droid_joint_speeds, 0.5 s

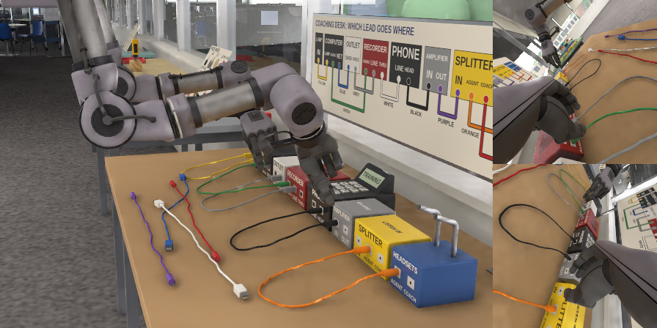R joints 6 11 100 37 -77 -86, 503 -276 929, 40 -19 -90, 19 97 -12, 29, tips 15 25 124, 22 69 125, 5 69 125, -11 40 66, -27 38 60. L joints 7 -1 92 48 -85 -89, 457 117 893, 21 -21 -96, -4 97 -22, 29, tips 15 -25 124, 22 -69 125, 5 -69 126, -11 -40 66, -27 -38 60. Torso joints 603. Base. Camera 139 -1344 1291, 18 95 -26, 98 -19 0

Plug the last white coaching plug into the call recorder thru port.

[0.00, 0.00, 0.00, 0.00, 0.00, 0.00, 0.69, 0.000, 0.000, 0.000, 0.000, 0.000, 0.000, 0.000, 0.000, 0.000, 0.000, 0.000, 0.000, 0.000, 0.000, 0.000, 0.00, 0.00, 0.01, 0.00, -0.01, 0.01, 0.70, 0.000, 0.000, 0.000, 0.000, 0.000, 0.000, 0.000, 0.000, 0.000, 0.000, 0.000, 0.000, 0.000, 0.000, 0.000, 0.000, 0.000, 0.000, 0.000]
